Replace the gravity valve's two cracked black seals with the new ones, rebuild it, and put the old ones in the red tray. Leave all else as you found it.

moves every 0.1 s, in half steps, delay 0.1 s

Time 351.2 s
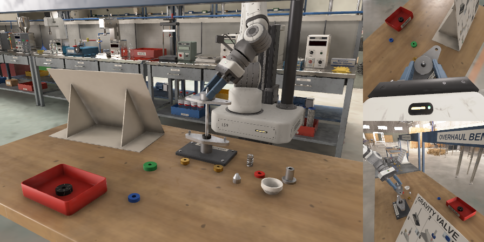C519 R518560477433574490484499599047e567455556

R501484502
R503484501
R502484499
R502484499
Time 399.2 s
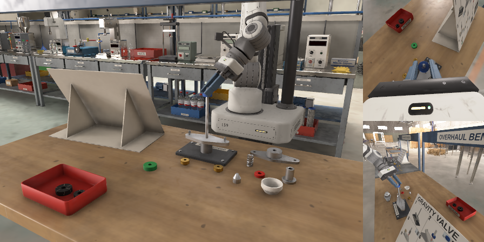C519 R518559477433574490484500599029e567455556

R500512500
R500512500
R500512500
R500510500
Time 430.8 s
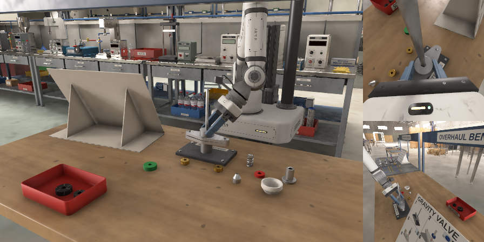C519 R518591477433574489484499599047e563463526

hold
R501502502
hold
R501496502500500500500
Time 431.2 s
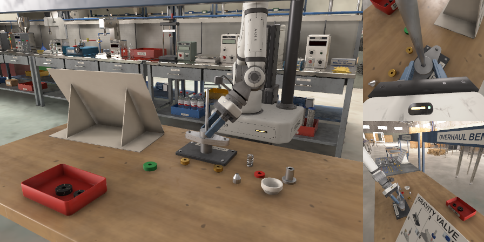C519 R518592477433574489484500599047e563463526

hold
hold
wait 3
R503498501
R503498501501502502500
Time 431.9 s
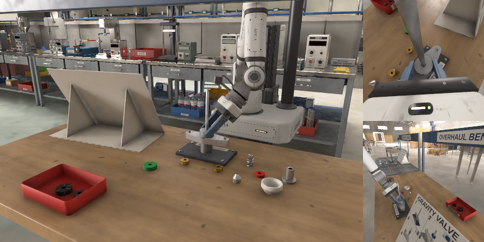C519 R518592477433574489484500599047e563463526

hold
R503500501
hold
R503502501
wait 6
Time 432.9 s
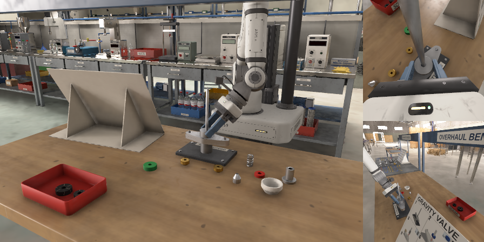C519 R518592477433573489484499599047e563463525

R502496499500500500500
hold
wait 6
R500500500500500500514
R500500500500500500511
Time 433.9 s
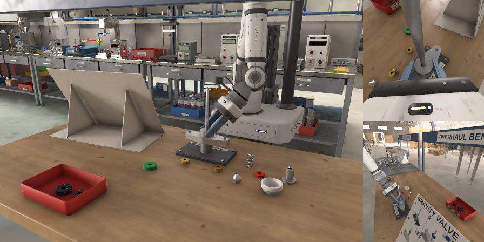C519 R518592477433573489484499599047e563463525

hold
hold
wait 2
R507496503
R512492504499502498500
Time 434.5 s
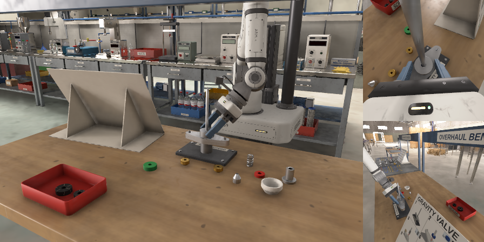C519 R518592477433573490484499599058e563463525

R518484505
R522476504
R529466504
R538456505
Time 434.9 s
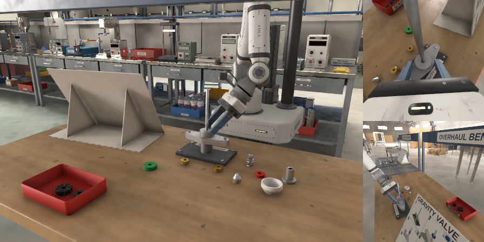C519 R522588478433574490484500599058e565462529

R548446506502498499500
R554442504502496496500
R549450490506490488500
R539462473512484479500
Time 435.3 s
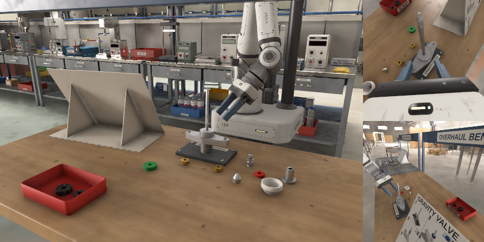C519 R533577479435575489482499598058e569458542

R527476462513478474500
R520482462512478472500
R514488464514478471500
R513490462515476473500
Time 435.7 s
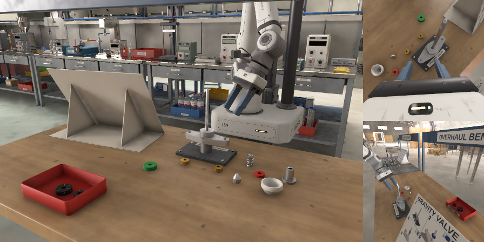C519 R539572472451587488467494594058e568456549

R510492462513476474500
R511490463513476474500
R511490466513476474500
R511490466513474474500
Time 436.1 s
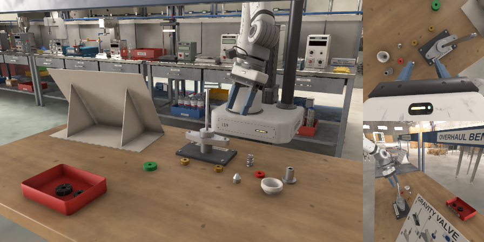C519 R542570465471595491450493587058e566457546

R509492467512472475500
R503492469511472478500
R497494475511470480500
R492494478509466484500
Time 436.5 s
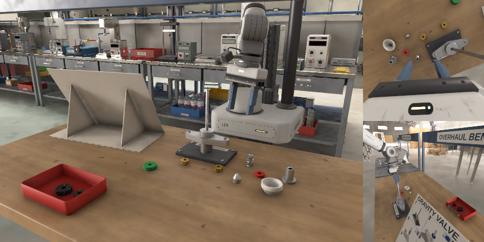C519 R543568458489599496433495575058e564458540

R487496485508464487500
R482498488506464491500
R477502492505462494500
R474502494503462498500
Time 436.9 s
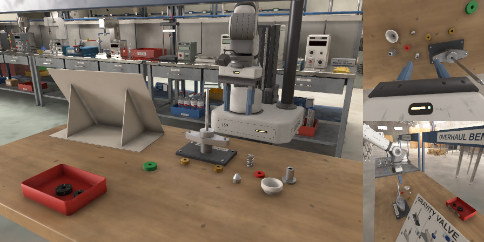C519 R540567455498600500416498555058e561460534

R472502498502462499500
R470502499502462499500
R468504500500462500500
R470506499500462500500
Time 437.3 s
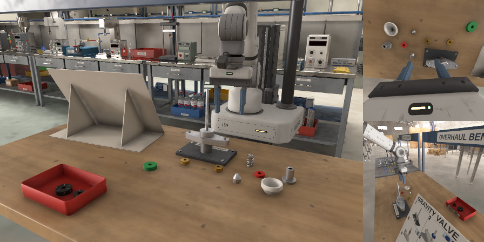C519 R534568455499600501404499529058e558461531

R471504500500462500500
R470504502500462500500
R470504502500464500500
R470504502500464500500
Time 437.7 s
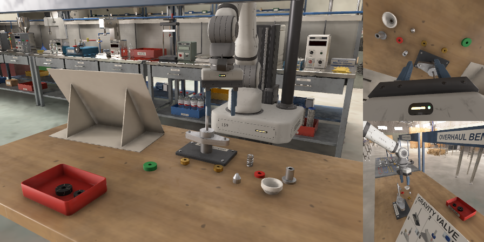C519 R527569455499600501400499502058e555462530

R470504502500462500500
R468504500500462500500
R468504500498462501500
R471506500498462501500
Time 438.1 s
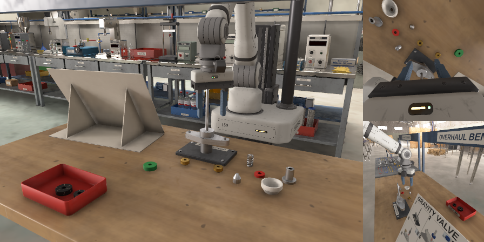C519 R522570455499600501402499478058e553463528

R472508502500462500500
R472510502500462500500
R472514505501462502500
R475514505501462502500
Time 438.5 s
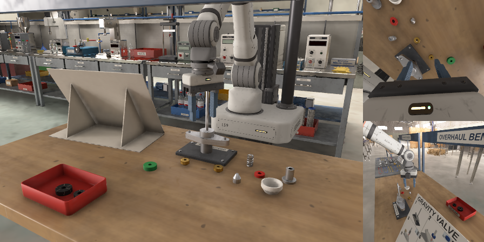C519 R514572455499600500414499449058e550464527

R476518504500462500500
R477522506500464500500
R478528508500464500500
R483530507498462501500
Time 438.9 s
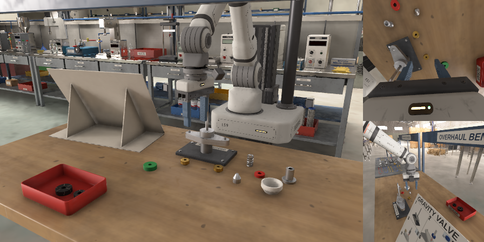C519 R509576456499600500431499428058e547466525

R485534510500462500500
R486538512500462500500
R486540512500462500500
R485542510498462501500
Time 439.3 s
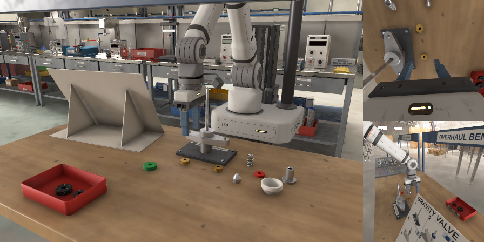C519 R506583458499600499454499411058e544468522

R485548513500462500500
R486552512500464500500
R488552508500472500500
R492550506500480500500
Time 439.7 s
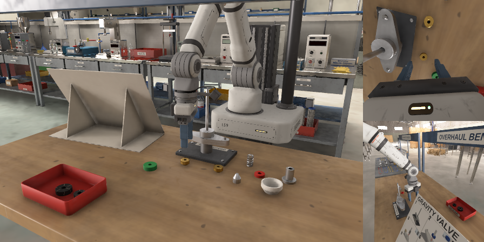C519 R502594460499600499479499402058e540471519

R496546505
R498538501
R500528500
R500520500
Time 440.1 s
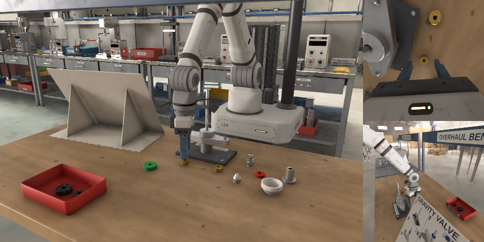C519 R502603461500600499485499401058e537475515

hold
hold
R500500500
R500500500
R500500500500500500492
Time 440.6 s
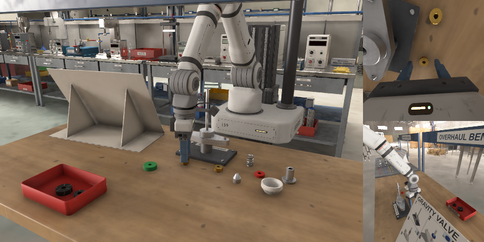C519 R502605461500600499485499401058e536476513

R500500500
R500504500
R500508500500500500492
R500510500
